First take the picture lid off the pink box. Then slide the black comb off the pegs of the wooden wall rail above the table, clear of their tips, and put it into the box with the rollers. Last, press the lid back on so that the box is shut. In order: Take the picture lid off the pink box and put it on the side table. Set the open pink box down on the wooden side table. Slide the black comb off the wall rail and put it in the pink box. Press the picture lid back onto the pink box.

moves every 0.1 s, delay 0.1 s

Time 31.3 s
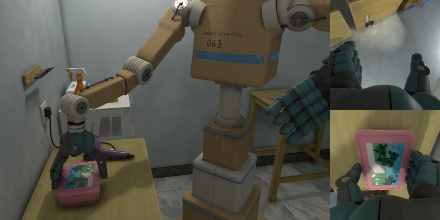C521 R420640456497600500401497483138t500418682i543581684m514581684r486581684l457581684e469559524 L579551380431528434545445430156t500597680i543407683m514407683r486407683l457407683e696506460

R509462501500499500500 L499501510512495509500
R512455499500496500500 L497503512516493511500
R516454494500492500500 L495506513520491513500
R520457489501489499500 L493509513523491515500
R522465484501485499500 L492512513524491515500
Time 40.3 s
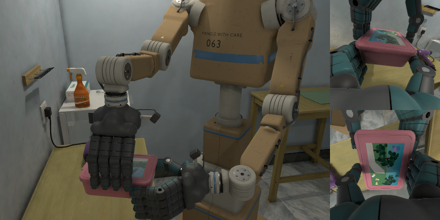C521 R465602412500600497488497401138t500417682i543581684m514581684r486581684l457581684e490537494 L483616409401508512511484598132t500583681i543425683m514425683r486425683l457425683e596579463

Lt500510501i500491501m500489501r500491501l500491501
Lt500508500i500491500m500491500r500491500l500491500
Lt500501499
L501499502t500498499
L501501502t500498499
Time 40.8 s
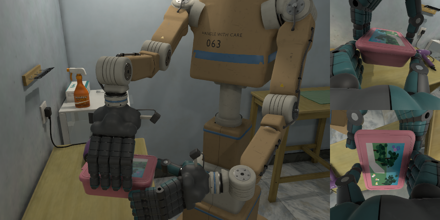C521 R465602412500600497488497401138t500417682i543581684m514581684r486581684l457581684e490537495 L483616409401508513511484598156t500594681i543411684m514411684r486411684l457411684e596579463

Lt500499499
L500498503
hold
Lt500495500i500505500m500505500r500505500l500505500
Lt500490500i500511500m500511500r500511500l500511500
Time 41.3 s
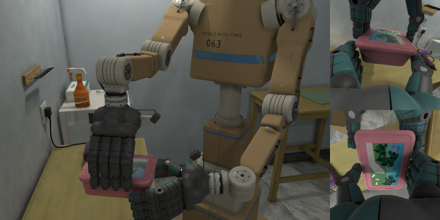C521 R465603412500600497488497401138t500417682i543581684m514581684r486581684l457581684e490537495 L484617409401508512511484598156t500592680i543411684m514411684r486411684l457411684e596579463

Lt500488500i500511500m500511500r500511500l500511500
Lt500489500i500511500m500511500r500511500l500511500
Lt500490500i500511500m500511500r500511500l500511500
Lt500496500i500511500m500511500r500511500l500511500
Lt500504500i500511500m500497500r500511500l500511500
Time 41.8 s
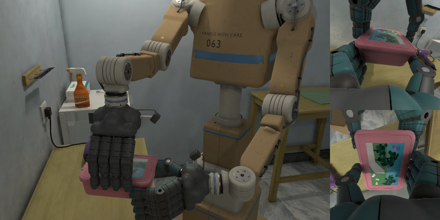C521 R465603412500600497488497401138t500417682i543581684m514581684r486581684l457581684e490537495 L483617409401508512511484598127t500579681i543427684m514427684r486427684l457427684e595579463

Li500511500r500511500l500511500
Li500512500r500512500l500512500
Rt500526504m500490502r500490502l500491502
Li500512500r500512500l500512500
Lt500498501
Li500499500
Lt500498501i500499500r500511500l500511500
